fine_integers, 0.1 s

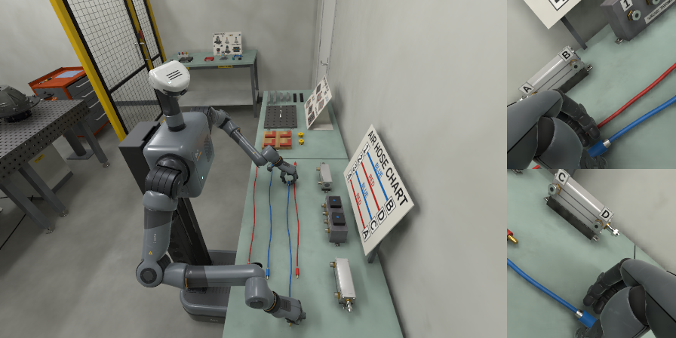R 475 -419 23, 0 0 -100, 100 1 0, 27, tips 17 25 124, 26 69 125, 6 69 125, -13 40 66. L 472 286 23, 0 0 -100, -100 0 0, 23, tips 16 -27 124, 25 -66 124, 6 -66 124, -13 -40 66. Base. Camera 458 -774 1012, -13 76 -64, 99 11 -8
47463,-41891,2259,-22155,-22273,-32,2747,1717,2508,12350,2552,6900,12498,560,6910,12480,-1312,4029,6644,47230,28598,2266,22209,-22205,-17,2253,1642,-2723,12363,2528,-6629,12418,560,-6623,12407,-1309,-4008,6647,0,0,0

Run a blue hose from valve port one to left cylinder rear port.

47568,-41859,1548,-22168,-22290,-44,2750,1724,2470,12357,2538,6923,12502,560,6873,12486,-1311,4026,6575,47239,28597,1455,22214,-22211,-7,2234,1632,-2719,12328,2520,-6638,12416,560,-6645,12415,-1310,-4006,6717,8,0,-3
